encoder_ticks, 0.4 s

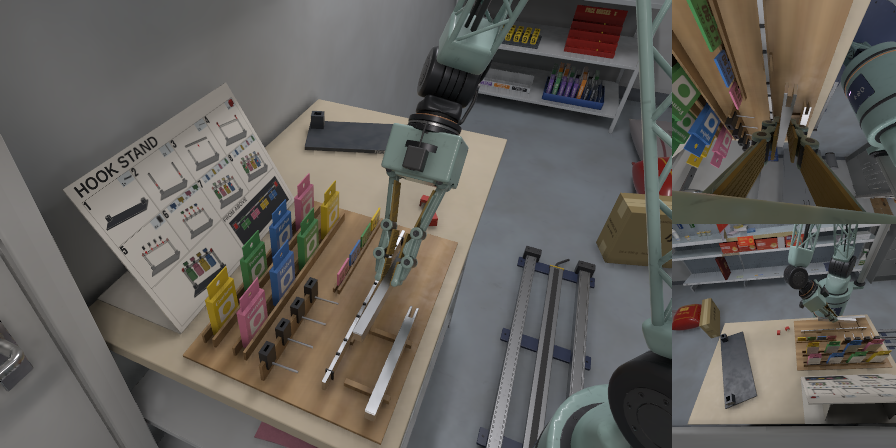R joints 41 23 132 35 58 27, 438 -132 948, 0 64 -77, -100 8 6, 15. Torso joints 10. Base. Camera 293 427 1529, 31 -70 -64, -91 -42 1
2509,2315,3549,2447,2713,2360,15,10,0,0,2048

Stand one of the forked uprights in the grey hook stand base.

2511,2279,3452,2280,2708,2650,9,10,0,0,2048
